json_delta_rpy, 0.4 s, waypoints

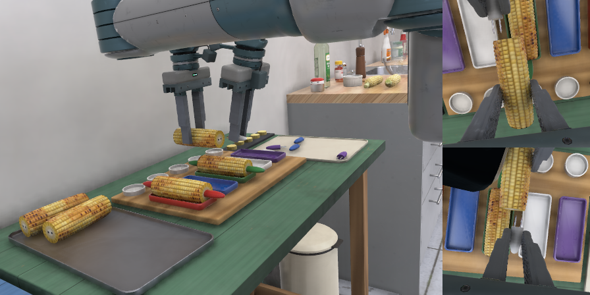R 534 -109 111, 26 -1 -97, -3 -100 0, 18. L 658 -98 104, 0 0 -100, 0 100 0, 44. Base. Camera 23 654 321, 57 -78 -25, -82 -57 -10

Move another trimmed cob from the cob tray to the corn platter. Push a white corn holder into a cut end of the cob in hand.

{"right": {"position": {"x": 1.6, "y": 3.2, "z": 0.3}, "rotation": {"roll": 0.0, "pitch": 0.1, "yaw": 1.8}, "grip": 0.00}, "left": {"position": {"x": -0.1, "y": -0.3, "z": 0.7}, "rotation": {"roll": 0.0, "pitch": 0.3, "yaw": 0.2}, "grip": 0.27}, "base": {"forward": 0.0, "left": 0.1, "turn_left": 0.0}}
